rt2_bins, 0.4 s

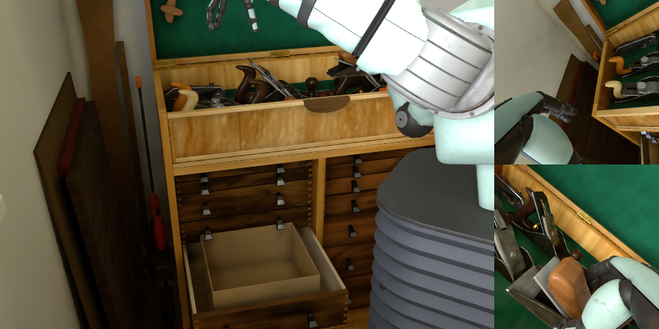R 469 -438 553, 13 16 -98, 76 -65 0, 41, tips 12 13 104, 16 67 105, 4 67 106. L 561 -14 727, 0 0 -100, -100 0 0, 81, tips 13 10 103, 18 -89 104, 3 -90 105. Camera -48 852 926, 51 -74 -44, -83 -55 -3

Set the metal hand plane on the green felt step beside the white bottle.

0 127 123 77 128 128 128 172 128 128 128 128 128 128 128 128 128 128 128 128 128 128 128 0 128 128 128 128 128 128 128 128 128
